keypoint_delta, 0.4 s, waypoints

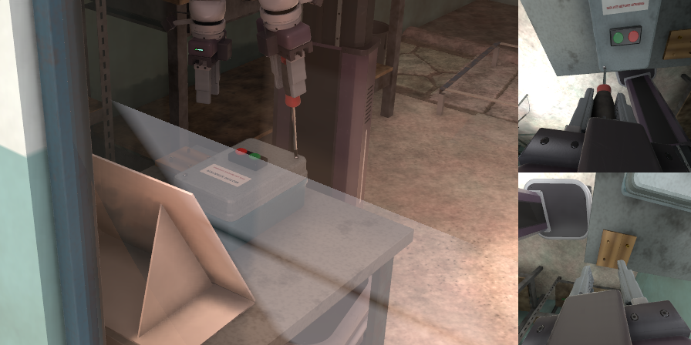R -88 667 1622, 0 100 0, -28 0 -96, 41. L 69 568 1428, 15 98 15, -58 -3 82, 35. Base. Camera 827, 1 46 89, 100 -2 0

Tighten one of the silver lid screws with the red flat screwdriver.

R500500500 L506501513524504461470502511
